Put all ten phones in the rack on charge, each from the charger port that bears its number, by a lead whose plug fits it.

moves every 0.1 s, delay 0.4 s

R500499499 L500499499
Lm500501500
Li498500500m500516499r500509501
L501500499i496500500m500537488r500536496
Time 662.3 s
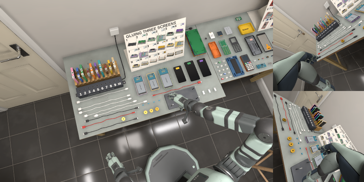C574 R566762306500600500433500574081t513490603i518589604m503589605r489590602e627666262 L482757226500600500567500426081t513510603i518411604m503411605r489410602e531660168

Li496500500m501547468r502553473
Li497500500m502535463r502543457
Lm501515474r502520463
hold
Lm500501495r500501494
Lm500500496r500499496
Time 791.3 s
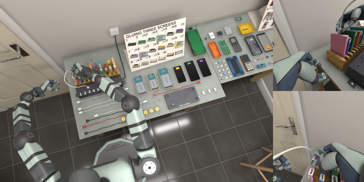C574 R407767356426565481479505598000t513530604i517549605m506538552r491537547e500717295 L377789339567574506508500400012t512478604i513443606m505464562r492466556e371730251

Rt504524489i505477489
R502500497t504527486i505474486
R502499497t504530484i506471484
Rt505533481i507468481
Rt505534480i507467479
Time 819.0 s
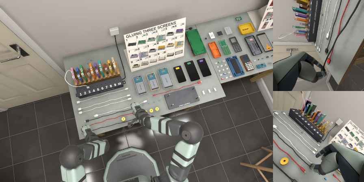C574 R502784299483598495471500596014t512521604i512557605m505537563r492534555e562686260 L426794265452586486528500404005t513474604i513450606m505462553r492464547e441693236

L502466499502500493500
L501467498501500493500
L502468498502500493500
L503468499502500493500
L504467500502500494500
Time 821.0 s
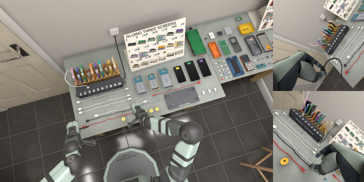C574 R502784299483598495471500596014t512521604i512557605m505537563r492534555e562686260 L432736267486599496528500404005t513474604i513450606m505462553r492464547e412667190

hold
hold
hold
hold
hold
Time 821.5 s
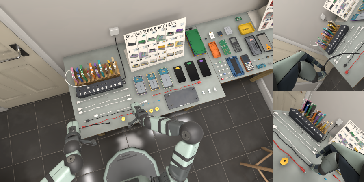C574 R502784299483598495471500596014t512521604i512557605m505537563r492534555e562686260 L432736267486599496528500404005t513474604i513450606m505462553r492464547e412667190

hold
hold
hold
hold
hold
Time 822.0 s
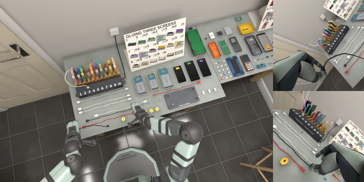C574 R502784299483598495471500596014t512521604i512557605m505537563r492534555e562686260 L432736267486599496528500404005t513474604i513450606m505462553r492464547e412667190

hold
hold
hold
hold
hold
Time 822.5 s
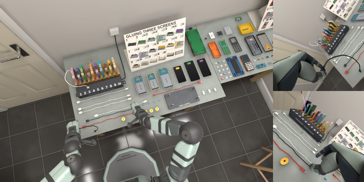C574 R502784299483598495471500596014t512521604i512557605m505537563r492534555e562686260 L432736267486599496528500404005t513474604i513450606m505462553r492464547e412667190

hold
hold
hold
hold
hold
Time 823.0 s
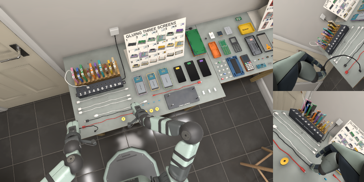C574 R502784299483598495471500596014t512521604i512557605m505537563r492534555e562686260 L432736267486599496528500404005t513474604i513450606m505462553r492464547e412667190

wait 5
R496499497500500502500
R490500494499500504500i500501500
R484501491498500505500
R480502488498500507500
R475503486498500509500
R473504485497500510500
R472505484497500510500
R472505484497500510500t500499500
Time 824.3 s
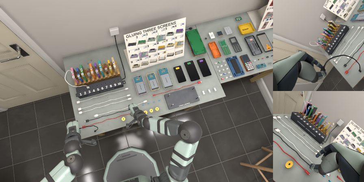C574 R495785296476597493471500596014t512521604i512558605m505537563r492534555e560687261 L432736267486599496528500404005t513474604i513450606m505462553r492464547e412667190

R471506484497500510500
R472507484497500510500
R472508484498500510500
R473509485498500509500t501500500
R473510484498500508500
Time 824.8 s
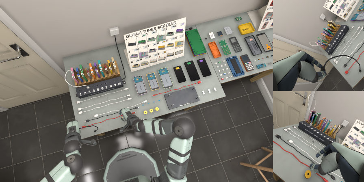C574 R480787288460591488471500596015t512520604i512558605m505537563r492534555e555693266 L432736267486599496528500404005t513474604i513450606m505462553r492464547e412667190

R474510484498500508500
R475511484498500508500
R475514484498500508500
R474515485498500507500e484529508
R475515486498500507500
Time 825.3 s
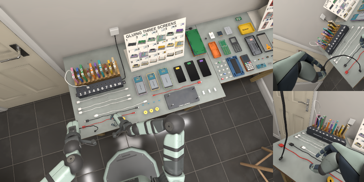C574 R467792281448584484471500596015t513520604i512558605m505537563r492534555e548699270 L432736267486599496528500404005t513474604i513450606m505462553r492464547e412667190

R477515487498500507500
R480514487498500506500
R484511489499500505500
R489507492500500504500
R495504495
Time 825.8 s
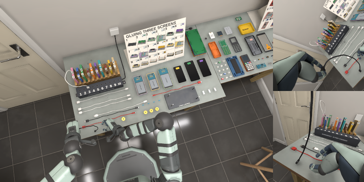C574 R454799273437575481471500596015t513520604i512558605m505537563r492534555e539712274 L431736267486599496528500404005t513474604i513450606m505462553r492464547e412668190

hold
Lt502491498
hold
hold
hold
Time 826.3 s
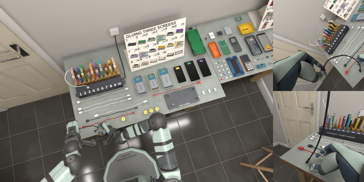C574 R447803269432571480471500596015t513520604i512558605m505537563r492534555e533721274 L431736267486599496528500404005t513474604i513450606m505462553r492464547e412667190

R501499500
R502499500
hold
hold
hold
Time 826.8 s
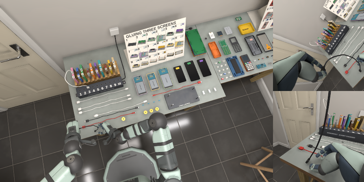C574 R447803269432571480471500596015t513520604i512558605m505537563r492534555e533721274 L431736267486599496528500404005t514474604i513451606m505462553r492464547e412667190

R497501497500501501500
R493502494501502501500t500501500i500499500
R492503493502502501500t500505499i501496499m500500499
R492503495502502501500t500501500i500499500m500499500
R492504496t500504499i500497499
R493504497500501501500t501509498i501491498m500500498r500500498
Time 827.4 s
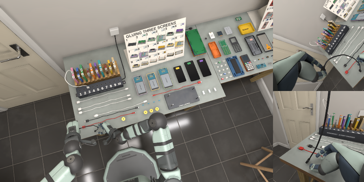C574 R446804269431570481473499596015t513520604i512558605m505537563r492534555e532722274 L432736267486599496528500404005t514474604i513451606m505462553r492464547e412667190

R496503498t500501500i500499500m500501500r500500501
Rt499496501i499504501r500500501 Lt500490497i502510496
Rm500500501
hold
Rt500499500
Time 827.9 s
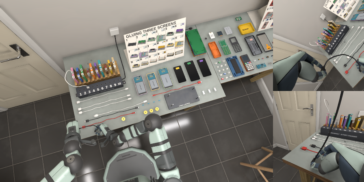C574 R442806267430570484475497597004t513528603i513551604m505537561r492534554e527725274 L431736267486599496528500404005t514474604i513451606m505462553r492464547e412667190

hold
hold
hold
hold
Rt500501500i500499500
Rt500504500i500496500
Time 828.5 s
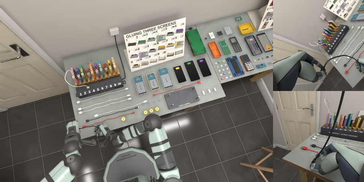C574 R442806267430570484475497597012t512522604i512557605m506537562r492534556e527725274 L431736267486599496528500404005t513474604i514451605m505462553r492464547e412667190

hold
Rt500504500i500496500
Rt500503500i500496500
Rt500503500i500496500
Rt500503500i501495500
Rt500504500i501495500
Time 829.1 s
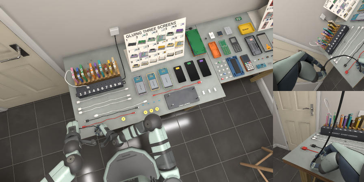C574 R442806267430570484475497597008t513525604i513554605m506537562r492534556e527725274 L431736267486599496528500404005t513474604i514451605m505462553r492464547e412667190

Rt500502499i500497499
Rt501510497i501490496m500500498r500500498
Rt502517493i503484492m500500497
Rt502519492i503483492r500500497
Rt502519492i503483492m500500497
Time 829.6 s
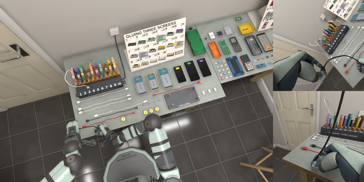C574 R442806267430570484475497597002t513528605i513549606m506537562r492534556e527725274 L431736267486599496528500404005t513474604i514451605m505462553r492464547e412667190

Rt502518493r500500498
Ri500482492m500500497r500500498
Rt505516494r500500498
Rt507516494m500500497r500500498
Rt508515495i499484493r500500498
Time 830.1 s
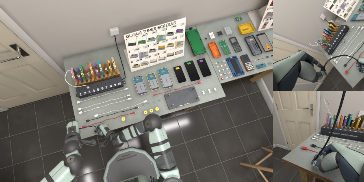C574 R442806267430570484475497597000t512531603i516548605m506537559r492534553e527725274 L431736267486599496528500404005t513474604i514451605m505462553r492464547e412667190

Rt508513496i499486494m500500498r500501498
Rt507511497i498487495m500501498r500501498
Rt506510497i497488495 Lt502490497i501509497
Rt505510497i498490496r500501499
Rt503510497i500491497r500501499
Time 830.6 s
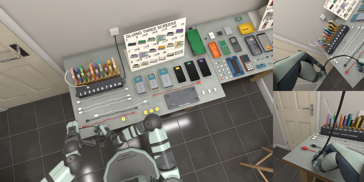C574 R442806267430570484475497597000t510531603i518547605m506537555r492534550e527725274 L431736267486599496528500404005t513474604i514451605m505462553r492464547e412667190

Rt501509497i501493497
Rt499509497
Rt499508497
hold
Rt499507498
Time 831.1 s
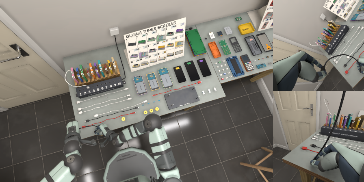C574 R442806267430570484475497597001t517529604i513548605m506538553r492536548e527725274 L431736267486599496528500404005t514474604i513450605m505462553r492464547e412667190

Ri501492498
hold
hold
hold
hold
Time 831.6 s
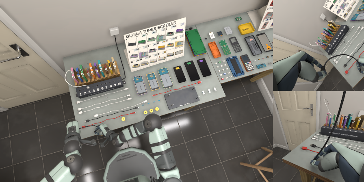C574 R442806267430570484475497597001t516530604i513549605m506538553r492536547e527725274 L431736267486599496528500404005t514474604i513450605m505462553r492464547e412667190

hold
hold
Rt498508497
hold
hold
hold
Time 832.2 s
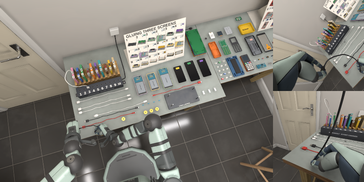C574 R442806267430570484475497597001t515529604i513549605m506538553r492536547e527725274 L431736267486599496528500404005t514474604i513450605m505462553r492464547e412667190

Lt500490497
hold
hold
hold
R502495501500500499500 L499500499501498499500e496502504
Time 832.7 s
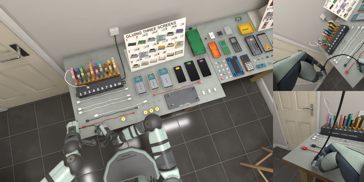C574 R442806267430570484475497597001t513530604i513549606m506538553r492536547e527725274 L431736267486599496528500404005t514474604i513450605m505462553r492464547e412667190

R504491503500499497500t501507498 L498502500503496498500
R507486504500498495500 L496503501505493497500e489508507
R508484504500498494500 L494504502506492497500
R510482507501498493500 L492506503507490496500
R511482508501498493500 L492508503508489496500
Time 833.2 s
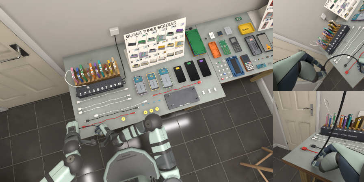C574 R443804268431571484474498597001t513530604i513549606m506538553r492536547e528723274 L431736267488599497531501405005t513474604i513450605m505462553r492464547e410668191

R513483508501499494500 L492510504508489496500
R514484509501500495500 L492511504508489496500
R514485510501500495500 L492511506508489496500
R514485512502500495500 L492511506508489496500
R514486512502500495500 L491512506508489496500
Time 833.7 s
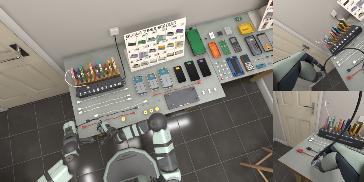C574 R448796272440578482471500596001t513530604i513549606m506538553r492536547e533712273 L427740269494599509547510412005t513474604i513450605m505462553r492464547e407671193

R514487512501500495500 L491512506508488496500
R513487512501500495500 L491514507508488496500
R513488512502500495500 L491514507509489496500
R513489512502500495500 L492514507509489496500
R512490512502500494500 L492514507508489495500
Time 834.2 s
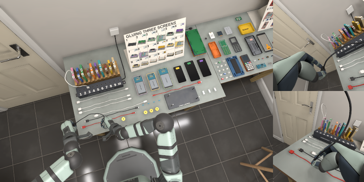C574 R455789278448584484471500596001t513530604i513549606m506538553r492536547e539703271 L422746273498598522565518426005t513474604i513450605m505462553r492464547e406673198

R510490511501500495500 L494514508508489495500
R508490511501500495500 L494514507508489496500
R507491510501500495500 L497513507508489496500
R506491510502500496500 L498513507508489496500e517503521
R505492509501500497500 L498514507508488496500
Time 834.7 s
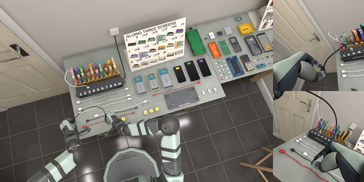C574 R461784285456589487471500596001t513530604i513549606m506538553r492536547e543697268 L417754278501593536580521444005t513474604i513450605m505462553r492464547e408676205

R505492509501500497500 L498514507509488496500e521504521
R505493509501500497500 L498514507509489496500e522505520
R504493509501500497500 L497512508508489496500
R504493509501500498500 L498513507508489495500e520508520
R504493509501500498500e503500500 L498514507508488495500e523509519
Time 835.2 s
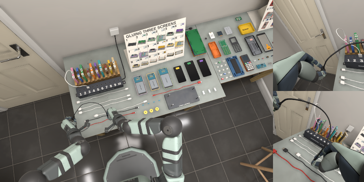C574 R464780290462592488471500596001t513530604i513549606m506538553r492536547e544693266 L416761283499587549591521464005t513474604i513450605m505462553r492464547e416679216

R504493510501500498500 L498514508508488496500
R503494510501500497500 L498514508508489496500
R502494509501500497500 L497514508508489496500e516516518
R501494508501500497500 L497515507508489496500e521515517
R501494509501500497500 L498515507508489496500
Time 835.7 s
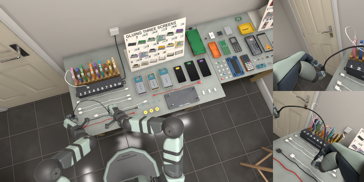C574 R466777295465593490471500596001t513530604i513549606m506538553r492536547e545692266 L414768287495580559597518484005t513474604i513450605m505462553r492464547e425681224

R502495509501500497500 L499515507508489496500
R501496509501500498500 L498515507509488495500e514519514
R499496508501500498500 L498515507509488495500e518517513
R499497507501500498500 L498513506508490496500
R499497506501500497500 L498512505506491497500
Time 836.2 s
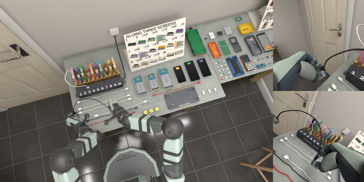C574 R467774301471595491471500596001t513530604i513549606m506538553r492536547e544690265 L412776292487571569599511508005t513474604i513450605m505462553r492464547e434692234

R499498505 L498510504505493497500
R498498503 L499507503504495498500
R499499501 L500503500502497499500
hold
hold
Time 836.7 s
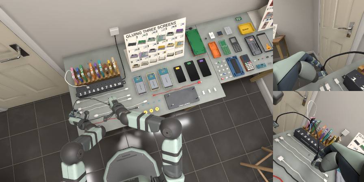C574 R467773305475596493471500596001t513530604i513549606m506538553r492536547e541690264 L411783296479563575596501526005t513474604i513450605m505462553r492464547e440700240

L500499499
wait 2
Rt500506498i501491496 B503499500
B512495500
B525489500
B536484500
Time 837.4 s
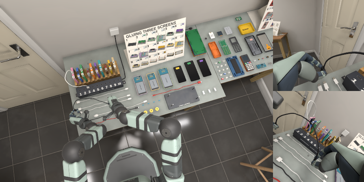C574 R466773306475596493471500596001t513530604i513549606m506538553r492536547e541690264 L411784297477562575596500529005t513474604i513450605m505462553r492464547e440701240

Rt501508498i501493498 B541482500
R502501502 B542481500
B538483500
B529487500
B516494500
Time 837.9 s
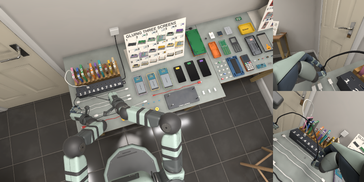C574 R467773317475597493471500596002t513528604i514547604m506538553r492536547e543690279 L412784308477562575596500529005t513474604i513450605m505462553r492464547e441702254

hold
hold
hold
hold
hold
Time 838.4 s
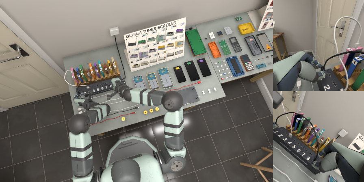C574 R470774335475596492471500596001t513529604i513548605m506538553r492536547e545690292 L415784325477562575596500529005t513474604i513450605m505462553r492464547e443701268

hold
hold
hold
hold
hold
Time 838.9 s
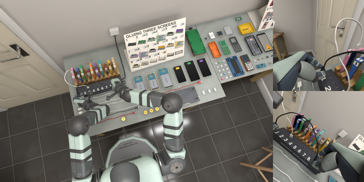C574 R470773333475596493471500596001t513529604i513548605m506538553r492536547e544690292 L414784324477562575596500529005t513474604i513450605m505462553r492464547e443701268

hold
L499500501
L499500504
L498501506
L497502508
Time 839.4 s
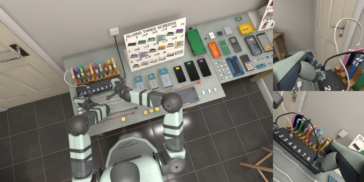C574 R470773333475596493471500596001t513529604i513548605m506538553r492536547e545690292 L414784324477562575596500529005t513474604i513450605m505462553r492464547e443701268

L496504510
L496505511
L497506510
L498506508
L498506505
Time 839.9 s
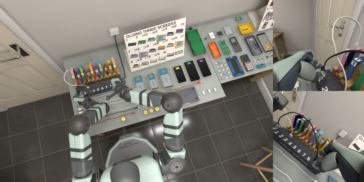C574 R470773333475596493471500596001t513529604i513548605m506538553r492536547e545690292 L413785327477562575596500529005t513474604i513450605m505462553r492464547e443703268

L499504502
L500502500
hold
L500499499
hold
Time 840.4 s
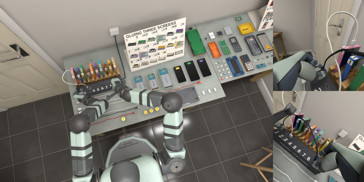C574 R470773333475596493471500596001t513529604i513548605m506538553r492536547e545690292 L412788332477562575596500529005t513474604i513450605m505462553r492464547e443707270

hold
L500500499
L501501499501500501500
L501501498
L501501498
hold
L500501499
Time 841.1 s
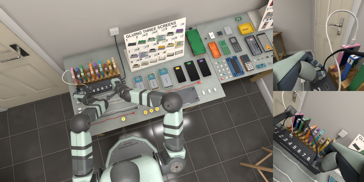C574 R470773333475596493471500596001t513529604i513548605m506538553r492536547e545690292 L412789333477561575596500529005t513474604i513450605m505462553r492464547e443708270

L500501499
L500501499
L500501499
L500501499
L500501499
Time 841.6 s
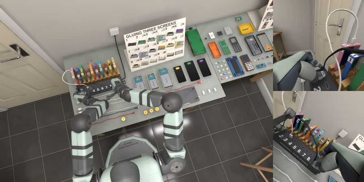C574 R470773333475596493471500596001t513529604i513548605m506538553r492536547e545690292 L412790332477561576596501529005t513474604i513450605m505462553r492464547e444709270

L500501499
L500502499
hold
L500499499
Lt500487496i502511496
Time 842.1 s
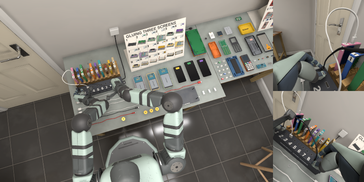C574 R470773333475596493471500596001t513529604i513548605m506538553r492536547e545690292 L412790333477561576596501529005t513474604i513450605m505462553r492464547e444710271

hold
hold
hold
hold
Lt501488497
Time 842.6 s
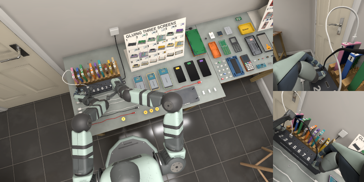C574 R470773333475596493471500596001t513529604i513548605m506538553r492536547e545690292 L412791333477561576596501529005t513474604i513450605m505462553r492464547e444710271

L500501498t502484494i502515494
L501504498t502482494i503517494
L501507498i503517493
L500507499t502479492i504521491
L500506499t502475489i504525488
L500506499499501499500t502472487i506527486
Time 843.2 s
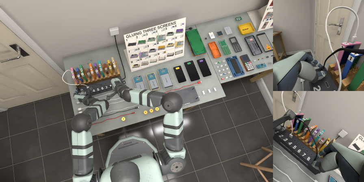C574 R470773333475596493471500596001t513529604i513548605m506538553r492536547e545690292 L412791333477561576596501529004t513474604i513450605m505462553r492464547e444710271

L501506499t502469485i507531483
L501506499t502467482i507534479
L501506500t502465481i508535478
L501506500
L501507500t501466481
